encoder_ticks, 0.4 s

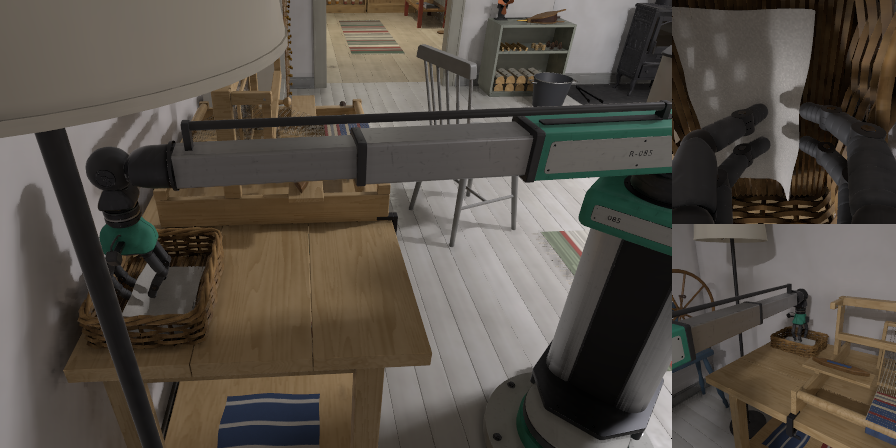R joints 41 282 282 0 -90 2, 835 -688 758, 0 0 -100, 73 -69 0, 28, tips 18 -22 147, 18 22 146, -18 22 146, -18 -22 146. Torso joints 674. Camera 1138 65 1358, -64 -55 -54, -66 75 1
2517,282,282,2046,1025,2072,28,18,-22,147,18,22,146,-18,22,146,-18,-22,146,674

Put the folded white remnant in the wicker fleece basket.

2517,282,282,2046,1025,2072,28,18,-22,147,18,22,146,-18,22,146,-18,-23,146,721
